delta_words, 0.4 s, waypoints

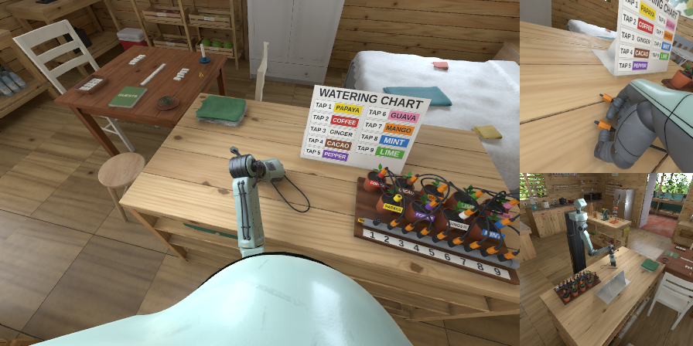R 29 701 518, -9 97 22, 89 -2 45, 12, tips 22 35 129, 23 78 131, 7 53 90, -13 48 80. Base. Camera 1522, 0 79 61, 100 0 0

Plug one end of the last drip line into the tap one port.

R right 1 down 2 near 1 tipaway 0t500500500i499500500m500500500r500500500 B500500500
